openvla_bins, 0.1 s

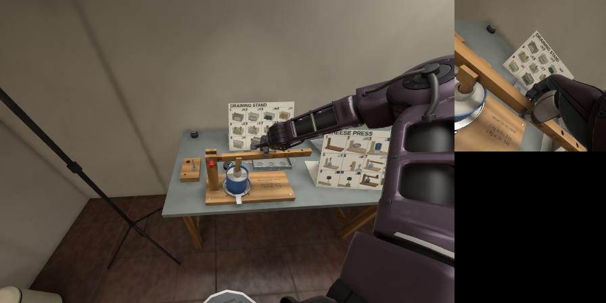R 155 7 629, 8 70 71, -3 -71 70, 14, tips 13 25 105, 20 50 105, 5 52 106, -9 36 47, -18 35 43. Base. Head -15 42. Camera 675, 0 -74 -67

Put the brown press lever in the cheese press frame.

127 128 128 128 128 128 0 128 128 128 128 128 128 128 128 128 128 128 128 128 128 128 128 128 128 128 128
